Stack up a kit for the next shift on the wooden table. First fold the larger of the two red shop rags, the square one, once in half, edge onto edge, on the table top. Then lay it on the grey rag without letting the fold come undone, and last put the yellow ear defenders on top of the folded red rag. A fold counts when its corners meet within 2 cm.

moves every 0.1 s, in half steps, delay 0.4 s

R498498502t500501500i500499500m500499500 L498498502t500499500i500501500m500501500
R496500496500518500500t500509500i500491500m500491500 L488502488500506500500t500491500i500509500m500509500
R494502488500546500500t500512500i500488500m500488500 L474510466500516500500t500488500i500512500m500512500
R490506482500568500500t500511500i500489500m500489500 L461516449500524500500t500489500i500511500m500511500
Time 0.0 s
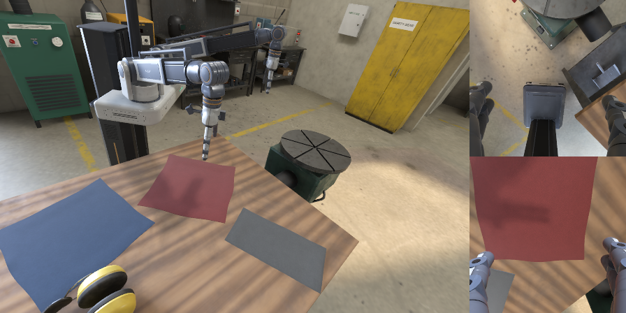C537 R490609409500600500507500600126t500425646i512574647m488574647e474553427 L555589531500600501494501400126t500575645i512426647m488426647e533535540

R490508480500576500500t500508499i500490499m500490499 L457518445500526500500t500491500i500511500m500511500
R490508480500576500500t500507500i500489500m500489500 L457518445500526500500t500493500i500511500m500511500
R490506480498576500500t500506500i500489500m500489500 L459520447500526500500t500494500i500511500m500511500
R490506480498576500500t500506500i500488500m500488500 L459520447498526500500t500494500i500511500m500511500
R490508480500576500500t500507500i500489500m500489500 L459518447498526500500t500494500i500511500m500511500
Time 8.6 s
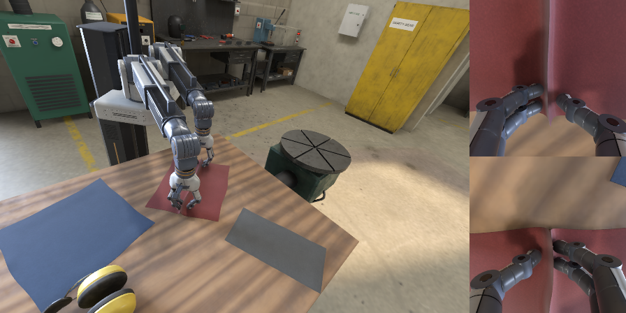C537 R476649371499600500401499513012t500484645i512513646m488513646e465586393 L484648431502600499401502513013t500518645i512488647m488487646e472586454

R498482502500502498500t500506499i500495500m500495500 L498486502502500502500i500506500m500504500
R498470500t500507499i500494500m500495500 L500476502t500501500i500506500m500506500
R498462502t500503499i500493499m500494499 L500466504500500502500i500506499m500506499
R498452502i500492499m500493499 L498456504t500497499i500503499m500501500
R498448502t500504498i500494498m500495498 L498450502500500502500t500485495i500509495m500507496
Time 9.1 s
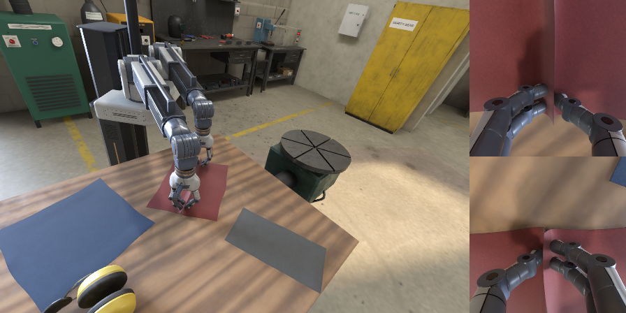C537 R476649372499600501401499513004t500488646i512510647m488508647e465586393 L484648431502600499401502513005t500514646i512493647m488492647e472586454

R498464502t500515493i500489495m500490495 L500462502t500476489i500515491m500513492
R500484502500500498500t500526487i500482490m500482490 Lt500471484i500521488m500519489
Rt500532481i500476486m500477487
Li500521488
Ri500477487 L498498502
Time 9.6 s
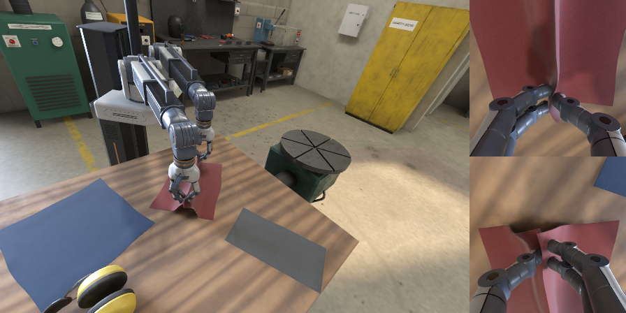C537 R475638371500600500401500514002t500487647i512507648m488506648e464578394 L484639431500600500401500513000t500511646i512497647m488498646e473579454

hold
hold
hold
hold
hold
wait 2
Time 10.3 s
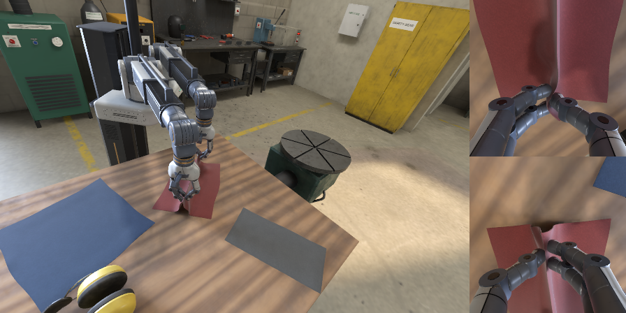C537 R476638371501600501401500513000t500490646i512506647m488506647e464576394 L484638431500600500401500513000t500510645i512497647m488499645e473577454

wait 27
R498462502 L500464502
R498428502 L500430502498500500500
R498408502 L498410504
R500414504500498500500 L496412506498500498500
R506424510500494500500 L494424510500496498500
R512438520500490500500 L492438520500490500500
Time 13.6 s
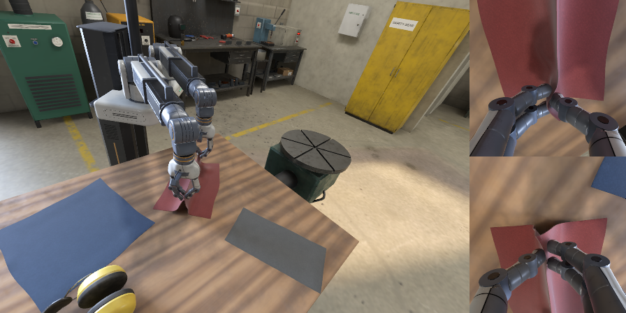C537 R476634371501600500401500514000t500490646i512506647m488505647e464575394 L484634431500600500401500513000t500510645i512497647m488499645e473575454

R520456534500484500500 L486458532500484502500
R527468544500478500500 L483468542500480500500
R531476548500476500500 L481476546502476500500
R531476548500476500500 L481476546502476500500
R531476548500476500500 L481476546502476502500
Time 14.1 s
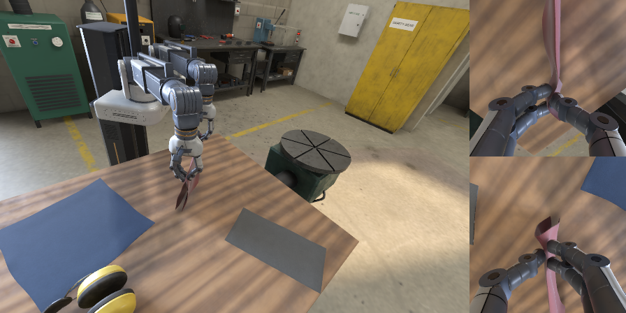C537 R477616374501600500400501509000t500490646i512506647m488505647e465559395 L483616434500600499400500509000t500510645i512497647m488499645e472559456

R529478546500478500500 L481478544502478502500
R518484530500486500500 L488486528502484500500
R508492512500494500500 L494494512
hold
hold
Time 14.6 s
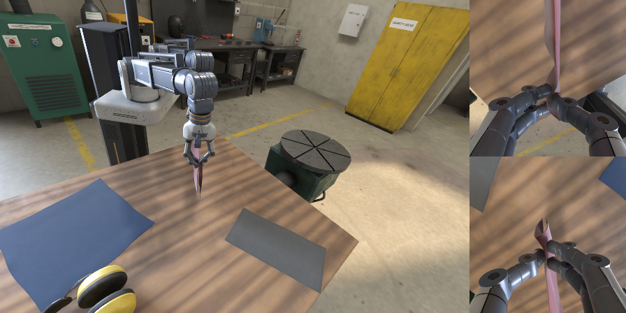C537 R485610385500600500401500488000t500490646i512506647m488505647e471554405 L478610445500600500401500488000t500510645i512497647m488499645e468554466

hold
hold
hold
hold
hold
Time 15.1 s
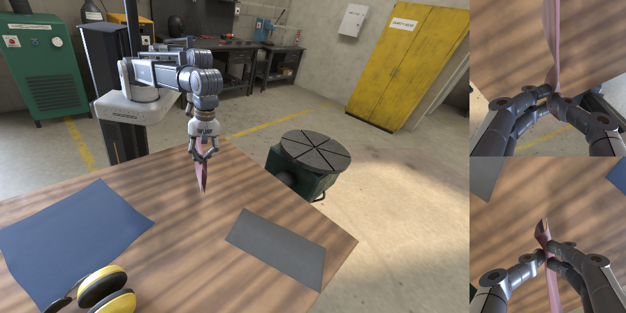C537 R487609387500600500401500483000t500490646i512506647m488505647e473552408 L477609447500600501401500483000t500510645i512497647m488499645e466553469

hold
hold
R508518504 L508518506
R520540506 L518540508
R530552506 L530552508498500502500
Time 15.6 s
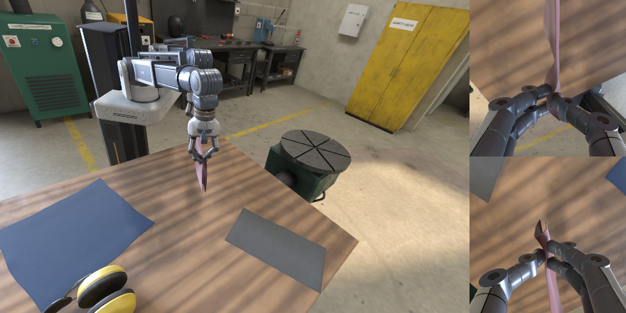C537 R487609387500600500401500484000t500490646i512506647m488505647e473552408 L477609447500600501401500483000t500510645i512497647m488499645e466553469

R534550508500500502500 L536550509498500504500
R542544509498500504500 L542546511498500506500
R548542511498500506500 L548544511500500506500
R554540511498500508500 L554542511498500506500
R554538511498500508500 L556542513498500508500
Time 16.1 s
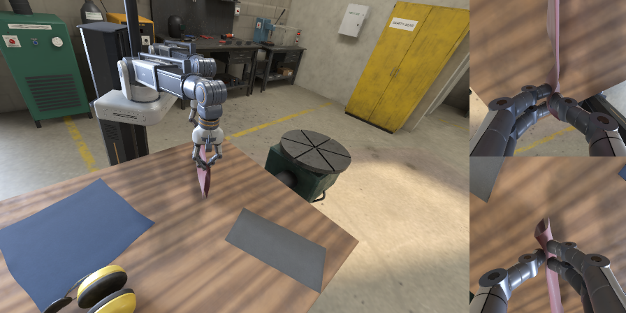C537 R491617388500600500401500484000t500490646i512506647m488505647e476558408 L482617448499600500401499483000t500510645i512497647m488499645e469558470

R556536511498500508500 L556538513496500508500
R556534511496500508500 L556536513496500506500
R554534511496500506500 L556534513496500506500
R554530511496498506500 L554532513494500506500
R552528513496498506500 L554530513492500504500
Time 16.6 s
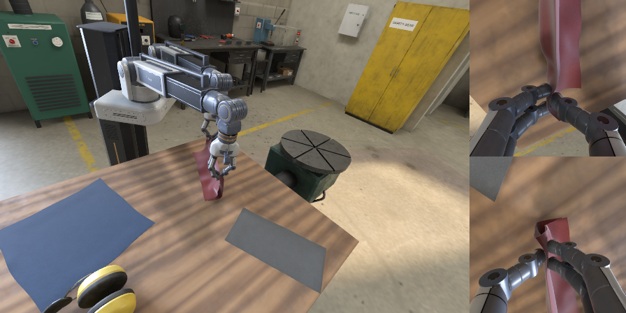C537 R503627390494600500402494484000t500490646i512506647m488505647e490568409 L493627450494600499402494483000t500510645i512497647m488499645e483568471

R554526513496500508500 L554528513490500504500
R552524513494500508500 L554526513490500504500
R554526511494500506500 L554526513490500504500
R552524511494500506500 L552526513490500504500
R550522511496500506500 L548524513490498502500
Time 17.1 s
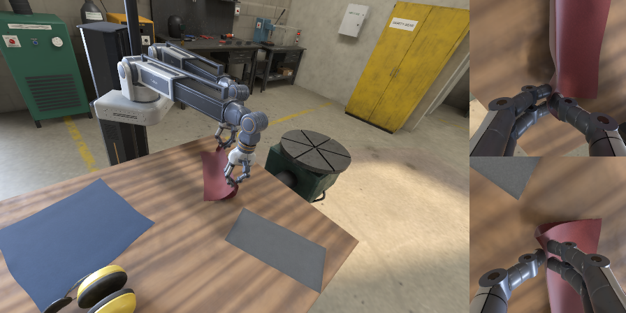C537 R518637393487599497402486483000t500490646i512506647m488505647e506575412 L508637452488599494402487484000t500510645i512497647m488499645e498576475

R532514508 L532514510494498502500
R512504504498500500500
hold
hold
hold
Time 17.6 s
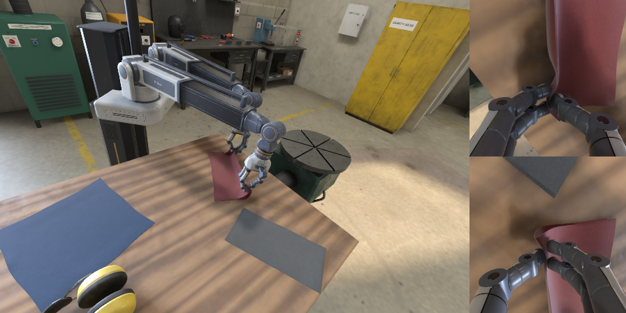C537 R531644395480598493404479484000t500490646i512506647m488506647e522582415 L521644455484598486403482484000t500510645i512497647m488499645e512583480

Rt500529483i500478488m500478488 L500496504498500498500t500475485m500517490
R502496502t500516491i500491494m500491494 L502498504t500486492i500509494m500505496
R506496504500500498500t500489499i500516500m500516500 L506498504498500496500t500510499i500485500m500482501
R510498504500500494500t500475500i500532500m500533500 L510498504500500496500t500526501i500469500m500472502
R516498506500500490500t500466500i500533500m500533500 L518496506502500492500t500530501i500470500m500465501
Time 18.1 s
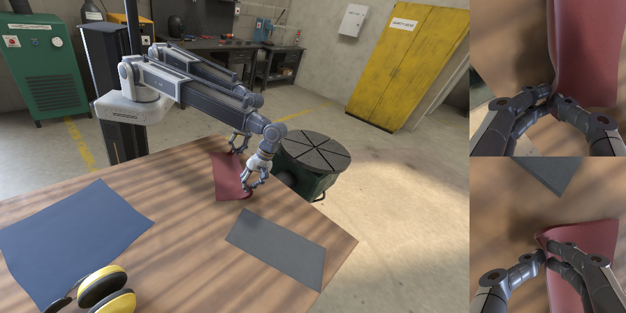C537 R532645395480598492403479484000t500490646i512506647m488506647e524583415 L522645455484598486403482484000t500510645i512497647m488499645e514584481

R524496508502500488500t500474500i500525499m500525499 L524496508502500486500i500475500
R530494510504500484500i500512499m500512499 L528496508502500482500t500510500i500488500m500487500
R530490508504500484500t500496500i500504500 L530492508504498482500t500502500i500495500
R522474506506500484500i500501500 L524474504506498484500m500499500
R512456504508498486500 L512454504508498486500
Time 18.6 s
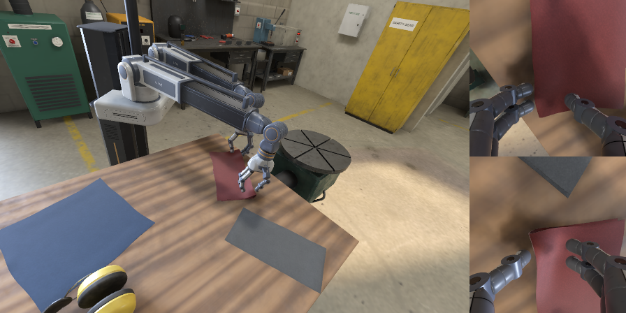C537 R535645395485599493403484484051t500465646i512534647m488534647e524583415 L525645455488598486402486484045t500533646i512471647m488471647e514584482

R500442502508500490500 L498438510508500488500
R488440504508500492500 L488434520510500490500
R472454506 L475434544508500496500
R456468507 L461438567506500500500
R448480507500500502500 L455440583504500504500
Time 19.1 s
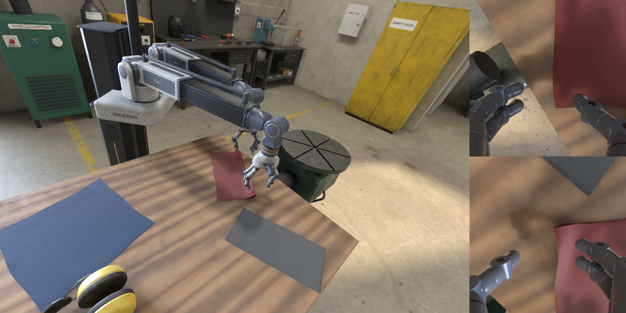C537 R541639396498600497401497483066t500458646i512541647m488541646e523579414 L531639456502600490401500483058t500538646i512463647m488463647e513579481

R446482507 L453440585504500504500
R448482507 L453442585504500506500
R448480507500500502500 L453442585506500506500
R448482507 L453442585506500504500
R450484507 L457446579506500504500
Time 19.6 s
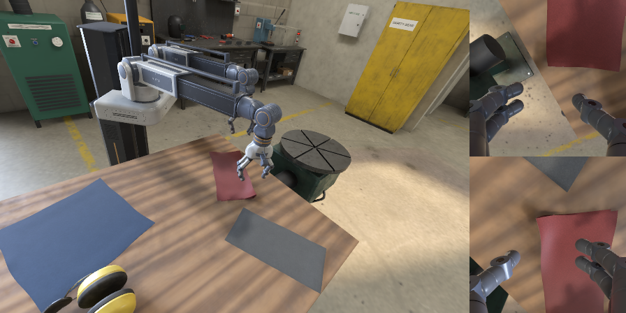C537 R533631397500600500401500483066t500458646i512541647m488541646e515570414 L524624470504600496401503483058t500538646i512463647m488463646e505566489

R466488506 L471464552
L488484522
hold
hold
hold
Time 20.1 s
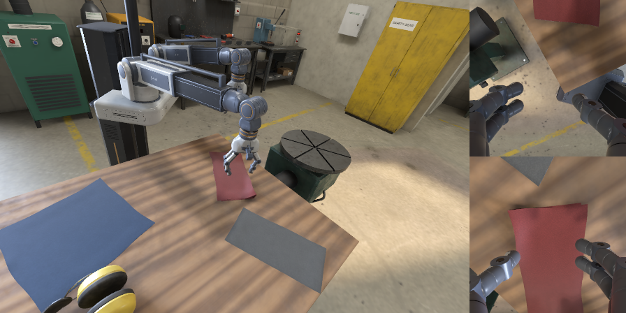C537 R521627399499600500401499483066t500458646i512541647m488541646e504567416 L514611489501600499401501483058t500538646i512463647m488463646e495555507

hold
hold
L496498500
hold
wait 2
R500530500
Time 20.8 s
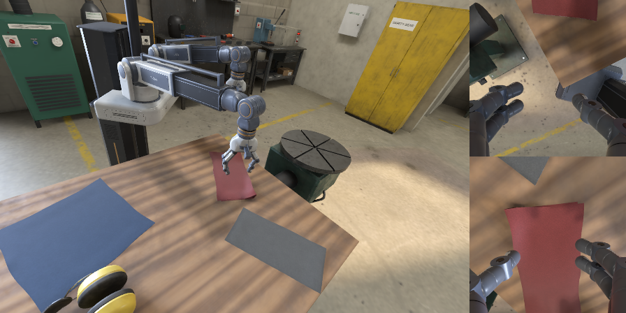C537 R520627399499600500401499483066t500458646i512541647m488541646e502567416 L512609492500600500401500483058t500538646i512463647m488463646e494554508

R502564498498498500500
R504582496
R504576496500498500500
R502560498
R500542500
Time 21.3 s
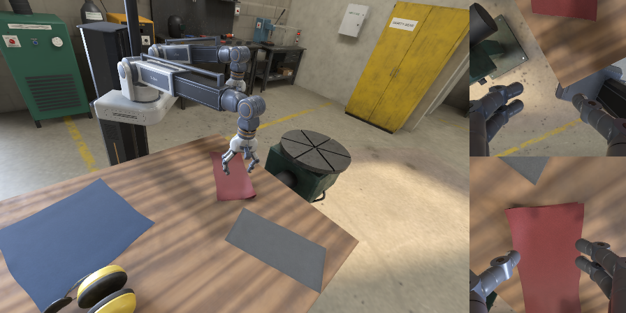C537 R520629399499600500401499483066t500458646i512541647m488541646e502569416 L512609492500600500401500483058t500538646i512463647m488463646e494554508

R498528502
R498518502
R498510502
hold
hold
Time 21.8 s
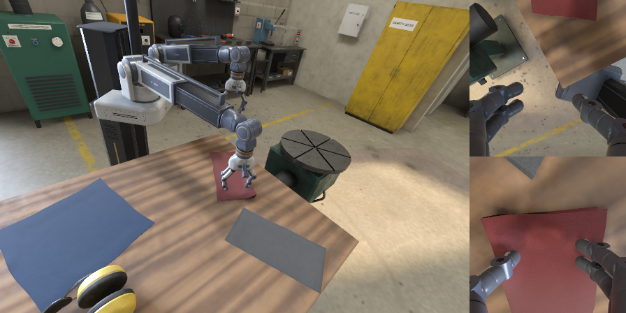C537 R521646398498600500402498482066t500458646i512541647m488541646e504584415 L512610491500600500401500483058t500538646i512463647m488463646e494554508

hold
Rt500501500i500499500m500499500
Rt500505500i500495500m500495500
hold
R500500502t500505500i500495500m500495500
Rt500505500i500495500m500495500
Rt500505500i500495500m500495500
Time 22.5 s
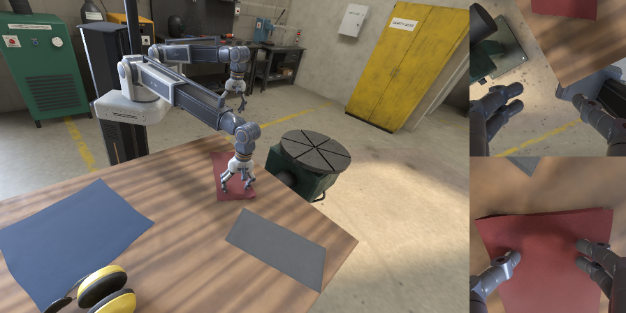C537 R521649398499600500402499482066t500458646i512541646m488541646e503586415 L512609492500600500401500483058t500538646i512463647m488463646e494554508

Rt500505500i500495500m500495500
Rt500505500i500495500m500495500
Rt500505500i500495500m500495500
Rt500505500m500495500
Rt500505500i500496500m500495500
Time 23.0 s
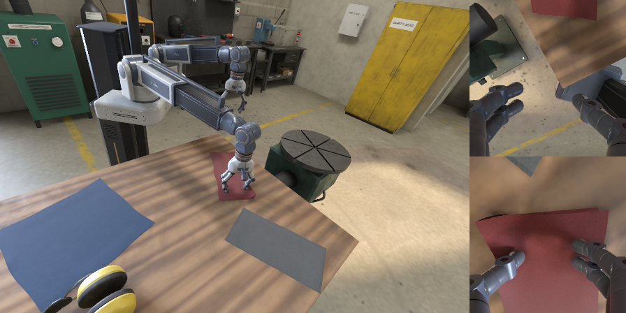C537 R521649398498600500402498482055t500464646i512535646m488536646e504586415 L512609492500600500401500483058t500538646i512463647m488463646e494554508

Rt500505500i500495500m500495500
Rt500506500m500495500
Rt500506500i500496500m500495500
Rt500506499i500496500m500495500
Rt500506500i500496500m500495500
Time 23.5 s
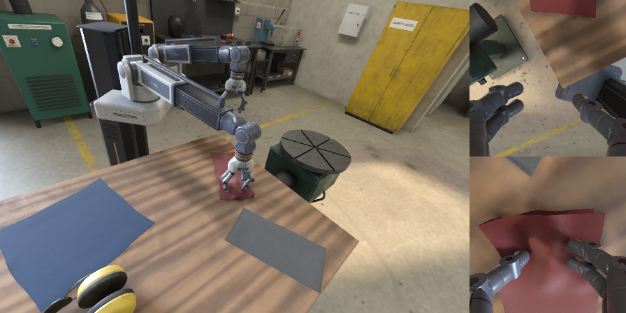C537 R521649398498600500402498482044t500469646i512531646m488530646e503586415 L512609492500600500401500483058t500538646i512463647m488463646e494554508

Rt500506500i500496500m500495500
Ri500496500m500495500
Rt500505500i500496500m500495500
Rt500505500i500496500m500495500
Rt500505500i500496500m500495500
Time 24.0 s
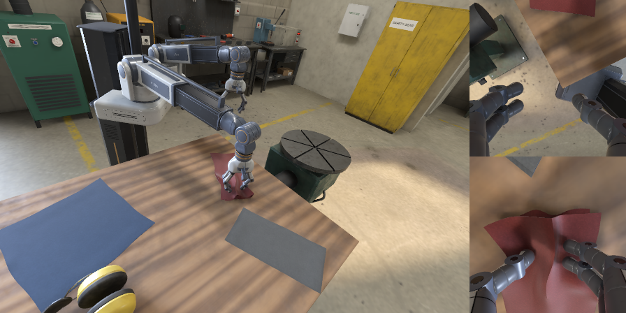C537 R521649398499600500402499482032t500476646i512526646m488525647e503586415 L512609492500600500401500483058t500538646i512463647m488463646e494554508

Rt500505500i500496500m500495500
Rt500505500i500496500m500494500
Rt500505500i500496501m500495500
Rt500505500i500496501m500495500
Rt500505500i500496500m500494500
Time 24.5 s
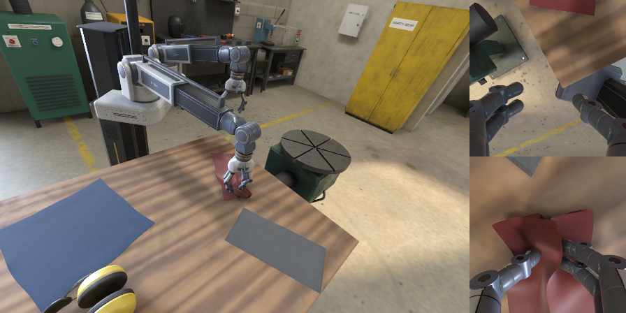C537 R521649398499600500402499482021t500482645i512521646m488520647e503586415 L512609492500600500401500483058t500538646i512463647m488463646e494554508

Rt500505500i500495500m500494500
Rt500504500i500494500m500494500
Rt500501499m500493499
Ri500493499m500493499
Ri500492499m500492499
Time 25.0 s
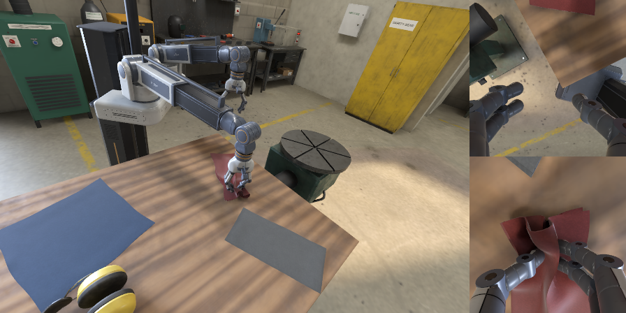C537 R521649398498600500402498482010t500488646i512516647m488513647e503585415 L512609492500600500401500483058t500538646i512463647m488463646e494554508

Rm500493499
Rt500502499i500498499m500493499
Rt500503499i500497499m500497499
Rt500514494i500489495m500489495
Rt500523488i500481491m500482490
Rt500528484i500477489m500478488
hold
L498498502
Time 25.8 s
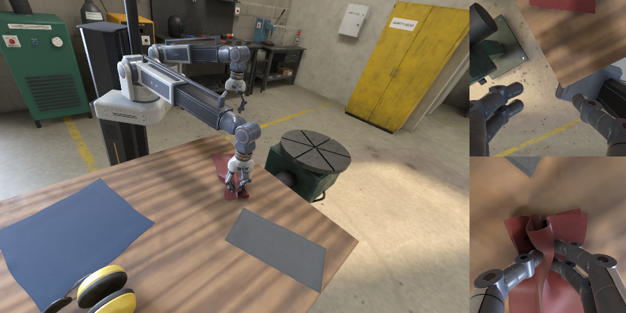C537 R520648398498600500402498482006t500486646i512512648m488506648e503585415 L512609492500600500401500483058t500538646i512463647m488463646e494554508

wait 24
R498498502
R498490502500500500500
R498480502500500498500
R498470500
R498462500500500498500
R498456498
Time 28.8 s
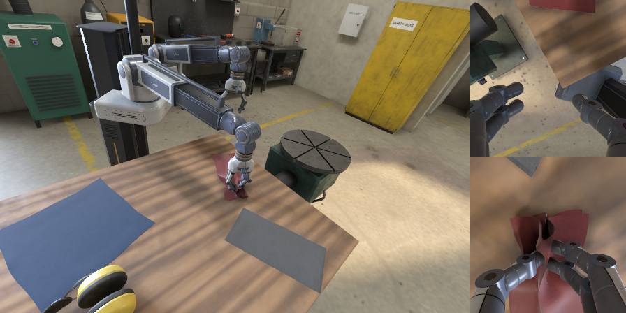C537 R521648398499600500402499482001t500489645i512510646m488504646e503585415 L512610492500600500401500483058t500538646i512463647m488463646e494554508

R498454498
R500450496
R500460498
R500478500
hold
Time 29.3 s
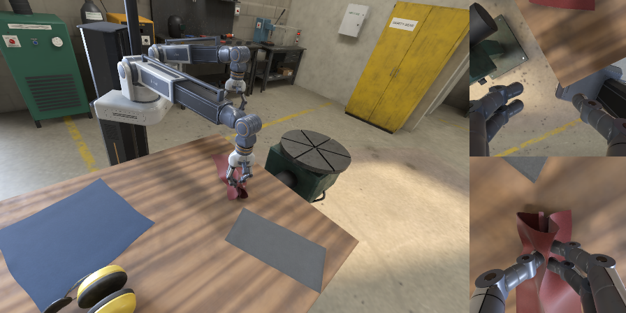C537 R521642398500600500402500482001t500489645i512509646m488504646e502580415 L512610492500600500401500483058t500538646i512463647m488463646e494554508

hold
hold
hold
hold
hold
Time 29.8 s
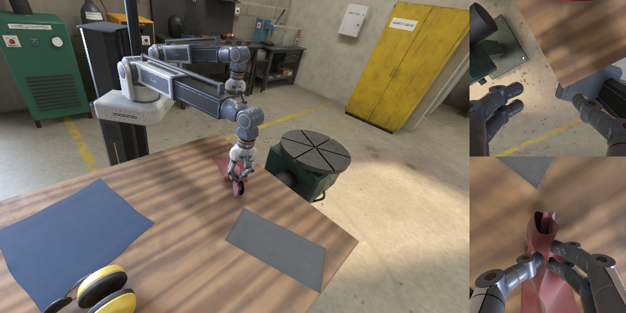C537 R521635397500600500402500482001t500489645i512509646m488504646e503574414 L512610492500600500401500483058t500538646i512463647m488463646e494554508

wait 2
R490470482500496500500
R479444462500492500500
R475428448500490500500
R475428450500490500500
R477430450500490500500
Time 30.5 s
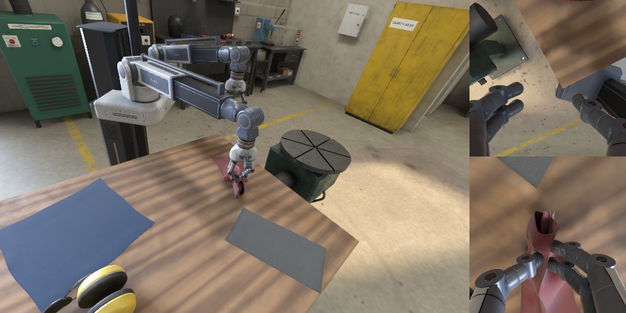C537 R521635397500600500402500482001t500489645i512509646m488504646e503574414 L512610492500600500401500483058t500538646i512463647m488463646e494554508

R475432452500488500500
R479436454498484498500
R483444458496480498500
R487454462496474498500
R491462462494468498500
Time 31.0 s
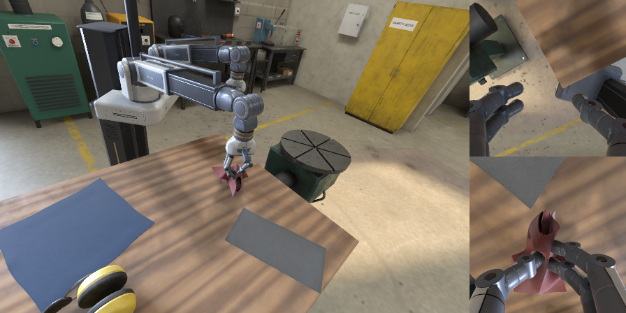C537 R516620385500600500403500474001t500489645i512509646m488504646e499561404 L512610492500600500401500483058t500538646i512463647m488463646e494554508

R495466464492464496500
R498470466492462496500
R500472468492464496500
R506474470490464496500
R516476472486466494500
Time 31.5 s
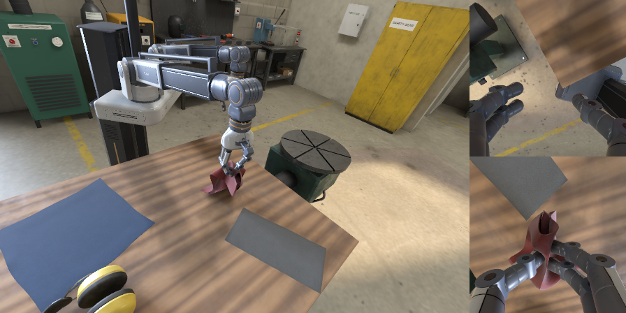C537 R512607374502600498410501456001t500489645i512509646m488504646e496550395 L512610492500600500401500483058t500538646i512463647m488463646e494554508

R526480474484468490500
R540482477480472488500
R550486479478474486500
R558488481476476486500
R554490481478480488500
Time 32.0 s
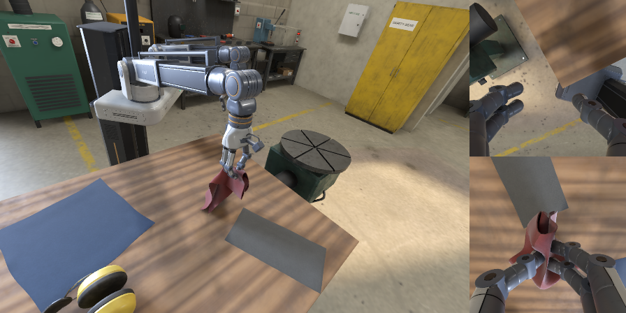C537 R514601365507599491429499430001t500489645i512509646m488504646e495545390 L512610492500600500401500483058t500538646i512463647m488463646e494554508

R534492490484488492500
R512494498
hold
hold
hold
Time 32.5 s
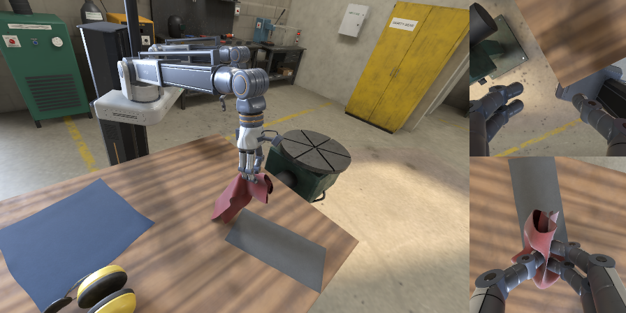C537 R526599359520595476446491417001t500489645i512509646m488504646e498545392 L512610492500600500401500483058t500538646i512463647m488463646e494554508

hold
hold
hold
hold
hold
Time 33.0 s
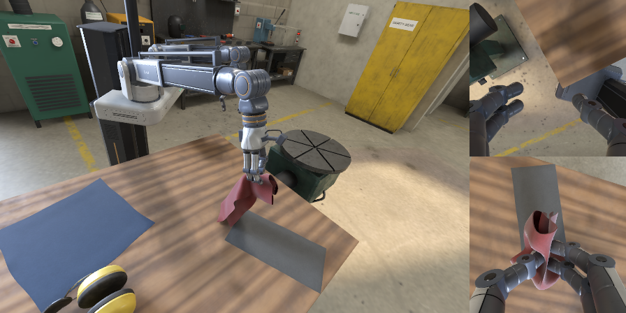C537 R528598358522594474447489416001t500489645i512509646m488504646e499545393 L512610492500600500401500483058t500538646i512463647m488463646e494554508

hold
hold
R516506490498498486500
R532516478498496474500
R540524471496496470500
R540524471496496470500
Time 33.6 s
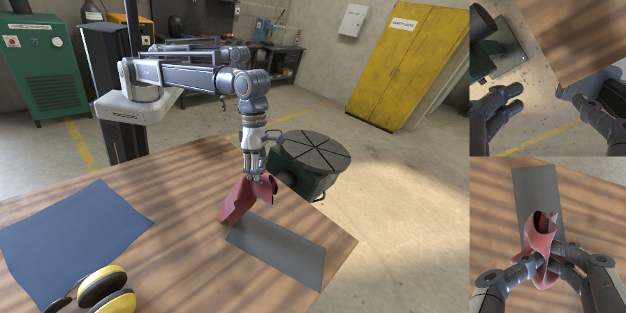C537 R528598358522594474447489416001t500489645i512509646m488504646e499545393 L512610492500600500401500483058t500538646i512463647m488463646e494554508

R538526473494496472500
R536528475492498474500
R536530477490498476500
R534532480490500478500
R530532482490500480500
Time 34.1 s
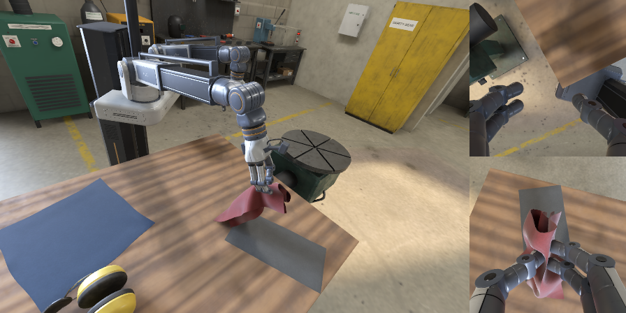C537 R536603352540588472448497415001t500489645i512509646m488504646e497553389 L512610492500600500401500483058t500538646i512463647m488463646e494554508

R528534486490500482500
R524534488490500484500
R522538490492500486500
R520538492492500486500
R516536492492500488500
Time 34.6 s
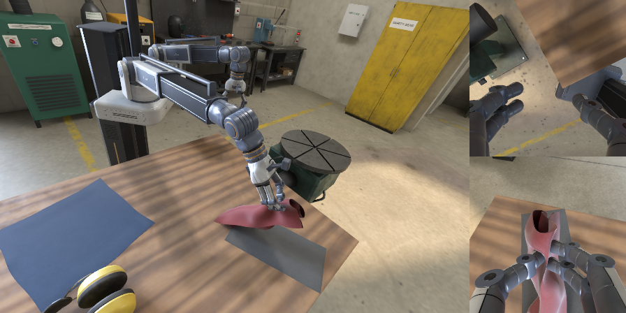C537 R545611346556576467448500414001t500489645i512509646m488504646e496566387 L512610492500600500401500483058t500538646i512463647m488463646e494554508

R508522496496500492500
R502506500498500496500
hold
hold
hold
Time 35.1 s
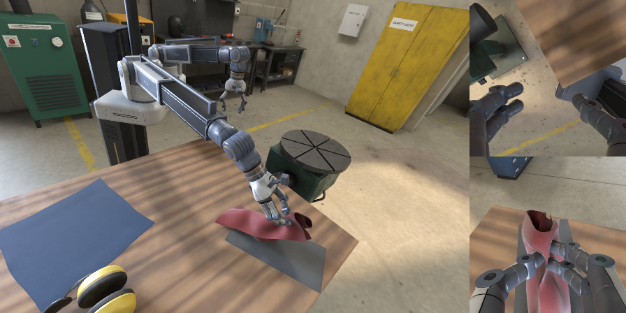C537 R551621342564566461448500414001t500489645i512508646m488504646e497580386 L512610492500600500401500483058t500538646i512463647m488463646e494554508

hold
hold
R508512498494500492500
R518530494488500484500
R522542494486502480500
R518540494486502482500
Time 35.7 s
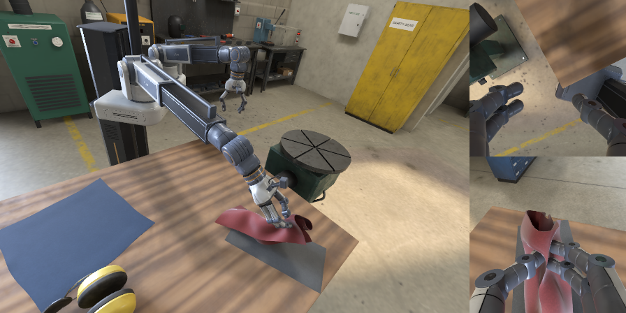C537 R552623342565565461448500414001t500489645i512508646m488504646e497582386 L512610492500600500401500483058t500538646i512463647m488463646e494554508

R514538498488502484500
R510538500488502486500
R504538502490500490500
R500538502492500492500
R498536502494502492500
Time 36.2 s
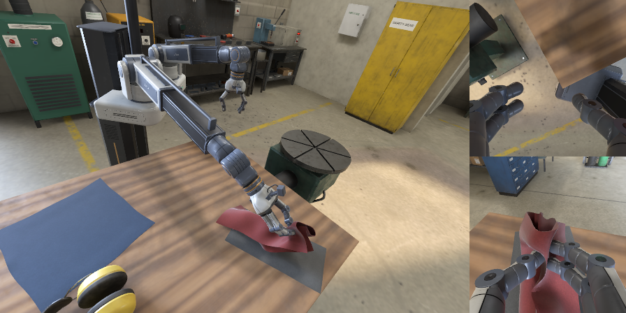C537 R556630340572553455448498415001t500489645i512508646m488504646e497594388 L512610492500600500401500483058t500538646i512463647m488463646e494554508

R500536504494502494500
R500522504
R498508502498500498500
hold
hold
